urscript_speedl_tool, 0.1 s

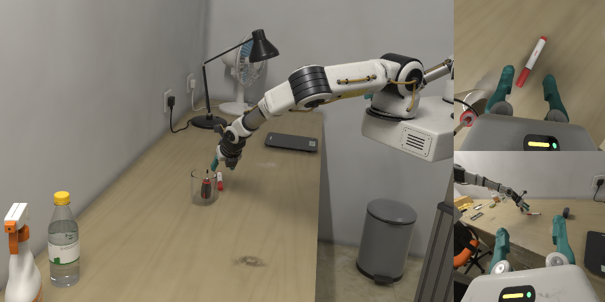R 514 390 1743, -93 7 -37, -37 -2 93, 72. L 35 610 1487, -18 82 55, 95 0 31, 48. Camera 691, 3 35 94, 100 -8 0

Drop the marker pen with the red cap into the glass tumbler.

speedl(in_tool([-0.002, 0.004, 0.001, 0.00, 0.00, 0.00]), a=5) # right
rq_move(0) # right
speedl(in_tool([-0.048, 0.002, 0.136, 0.00, 0.00, 0.00]), a=5) # left
rq_move(86) # left
